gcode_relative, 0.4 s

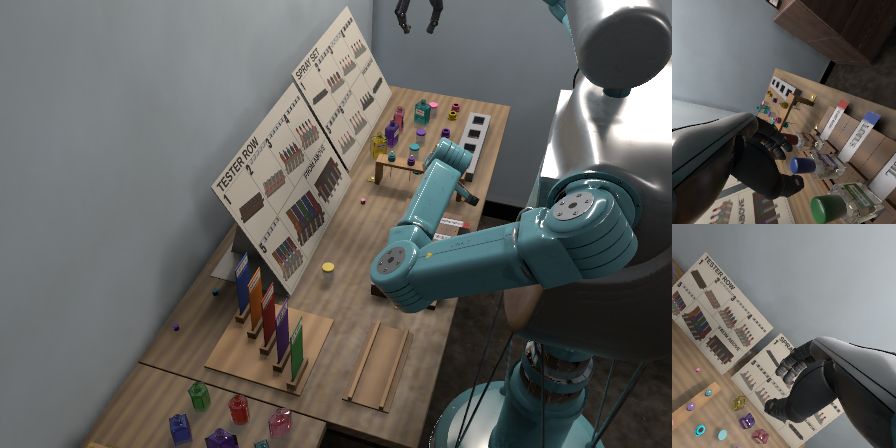R 465 -401 398, 0 0 -100, 98 18 0, 36, tips 14 22 125, 24 73 126, 6 72 126. L 364 -150 132, 41 -2 -91, 2 100 -1, 36, tips 15 -21 124, 24 -73 126, 6 -73 126. Base. Camera 148 934 1030, 27 -69 -67, -93 -36 0

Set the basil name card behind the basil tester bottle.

T1 G91 G1 X0.0 Y0.0 Z0.0 A0.0 B0.0 C0.0 S35.7
T2 G91 G1 X13.0 Y50.6 Z41.0 A-3.3 B2.3 C13.4 S36.6
